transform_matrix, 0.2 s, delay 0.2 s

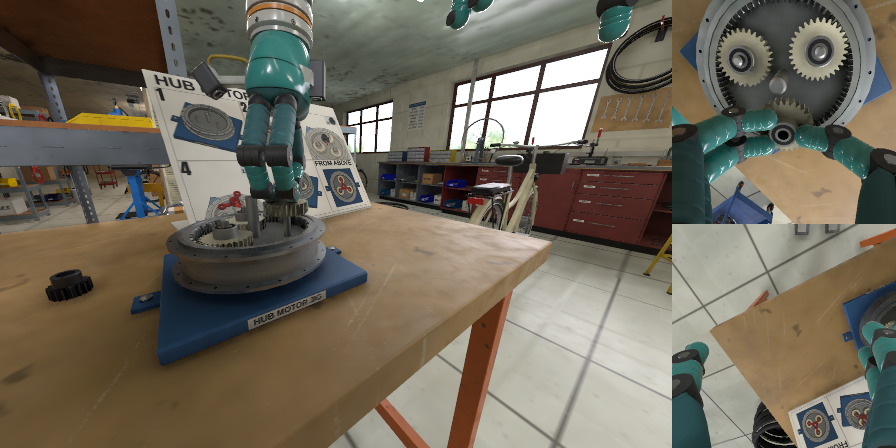R 370 -237 245, 0 0 -100, 0 100 0, 126, tips 0 -75 146, 12 74 147, -12 74 147. L 436 -19 84, -7 4 -100, 96 -28 -8, 13, tips 0 17 129, 12 -13 131, -12 -14 131. Base. Camera 190 -20 129, 94 -21 -28, -22 -98 0
right matrix: -1.000 0.002 0.000 0.370 0.002 1.000 0.001 -0.237 0.000 0.001 -1.000 0.245; gripper: 0.126; thumb: 0.000 -0.075 0.146; index: 0.012 0.074 0.147; middle: -0.012 0.074 0.147
left matrix: 0.277 0.958 -0.071 0.436 0.961 -0.276 0.035 -0.019 0.014 -0.078 -0.997 0.084; gripper: 0.013; thumb: 0.000 0.017 0.129; index: 0.012 -0.013 0.131; middle: -0.012 -0.014 0.131
base: 0.000 0.000 0.000

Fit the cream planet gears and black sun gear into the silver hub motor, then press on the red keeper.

left matrix: 0.277 0.958 -0.071 0.436 0.961 -0.276 0.034 -0.018 0.013 -0.078 -0.997 0.075; gripper: 0.000; thumb: 0.000 0.009 0.125; index: 0.012 -0.005 0.127; middle: -0.012 -0.007 0.127
